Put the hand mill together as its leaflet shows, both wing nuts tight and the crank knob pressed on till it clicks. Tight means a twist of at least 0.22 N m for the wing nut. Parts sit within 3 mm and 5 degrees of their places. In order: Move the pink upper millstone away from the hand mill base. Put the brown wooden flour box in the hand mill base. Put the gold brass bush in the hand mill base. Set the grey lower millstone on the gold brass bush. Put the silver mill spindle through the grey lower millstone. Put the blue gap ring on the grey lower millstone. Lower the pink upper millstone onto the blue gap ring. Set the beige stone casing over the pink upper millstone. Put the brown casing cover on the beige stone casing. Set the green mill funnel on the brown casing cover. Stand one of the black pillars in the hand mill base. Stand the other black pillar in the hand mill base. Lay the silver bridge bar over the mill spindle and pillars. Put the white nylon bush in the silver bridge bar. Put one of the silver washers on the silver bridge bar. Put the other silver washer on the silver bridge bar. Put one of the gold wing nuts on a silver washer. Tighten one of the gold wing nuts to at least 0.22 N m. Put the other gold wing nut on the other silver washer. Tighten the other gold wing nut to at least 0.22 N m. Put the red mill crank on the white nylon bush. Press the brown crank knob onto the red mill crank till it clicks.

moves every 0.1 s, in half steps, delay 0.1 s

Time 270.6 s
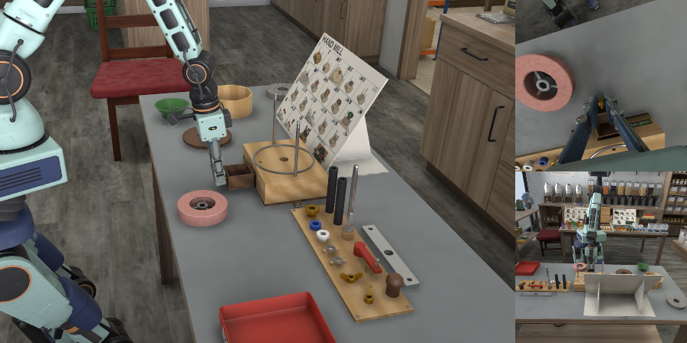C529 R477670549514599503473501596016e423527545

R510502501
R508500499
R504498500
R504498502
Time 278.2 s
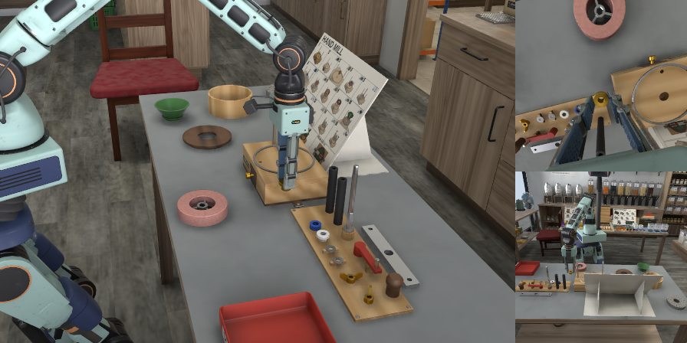C529 R515652524502600500473501596033e440538534

R459474587
R488484596
R518494599
R540502596
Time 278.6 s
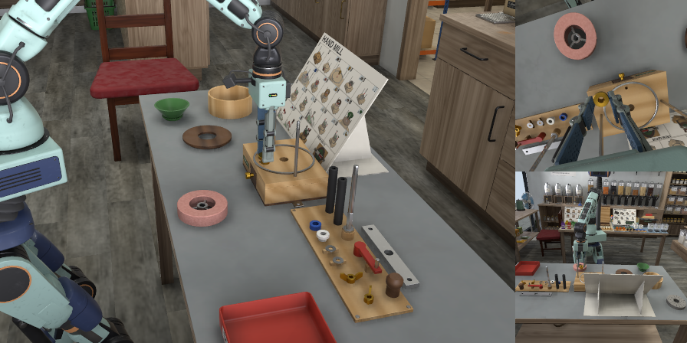C529 R505646542501600500473501596033e430532543

R549512579
R546522557
R534528533
R520528514
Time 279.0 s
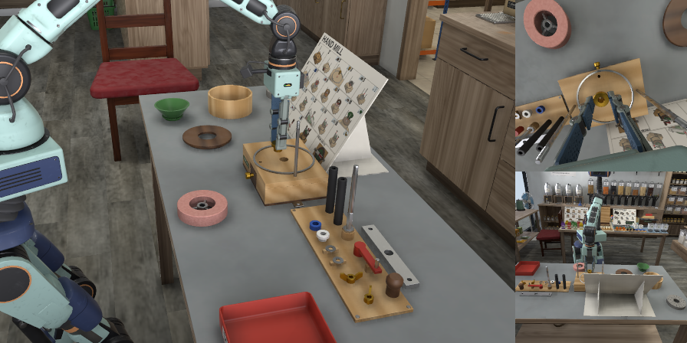C529 R514648559500600499473501596033e436542550

R506520503
R502510502
R500504500
hold
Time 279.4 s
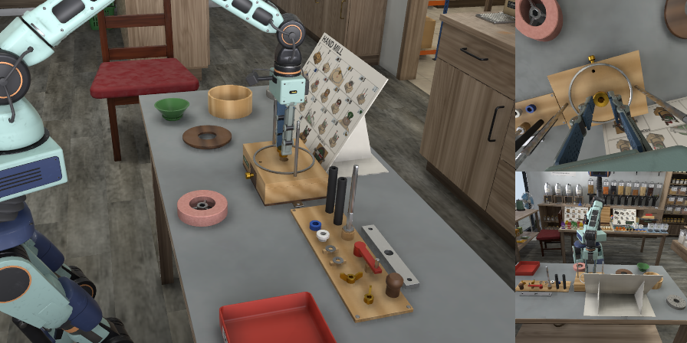C529 R517653561500600500473500596033e439546551

hold
hold
R500502500498500502500
R502506500497500506500
R504510500497500506500
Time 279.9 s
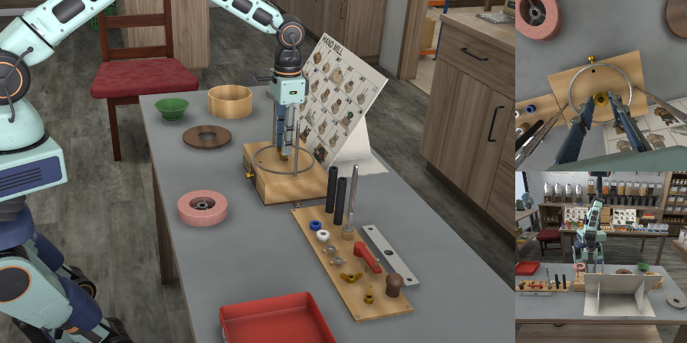C529 R517653561499600499473501596033e440548551

R504508500
R500504500
R500502500
R500502502
